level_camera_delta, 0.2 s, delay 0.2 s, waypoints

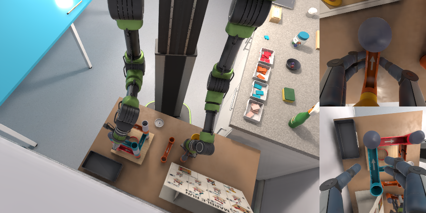R -173 973 303, -17 98 13, 39 -5 92, 49, tips 0 -34 145, 12 32 146, -12 32 146. L 212 1238 305, 4 100 -3, -80 5 60, 21, tips 0 19 144, 12 -19 146, -12 -19 146. Base. Camera 2065, 2 89 45, 100 -3 0

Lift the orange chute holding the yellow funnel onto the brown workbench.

R502539502500500500501t500500500i500501500m500501500 L500502501500500500485t500485495i500512496m500513496 B500500500
